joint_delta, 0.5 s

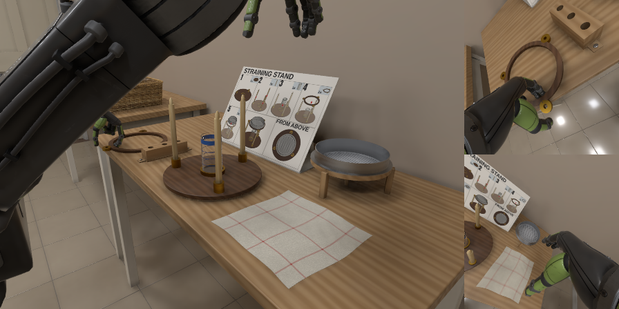R joints 135 31 -92 72 96 -94 42, 518 -170 395, 0 0 -100, 100 0 0, 96, tips 15 -12 123, 21 106 124, 4 106 125, -13 107 122, -28 104 102. L joints 64 98 -66 104 89 -68 10, 357 513 24, -29 -1 -96, -96 -5 29, 52, tips 15 -13 124, 24 -81 125, 7 -81 125, -10 -40 66, -21 -39 60. Torso joints 257. Base. Camera 133 -587 395, 53 76 -38, 82 -58 -1

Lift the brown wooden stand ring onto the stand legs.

L493560484552520528497498t500500500i499502500m499502500r500500499l500500500
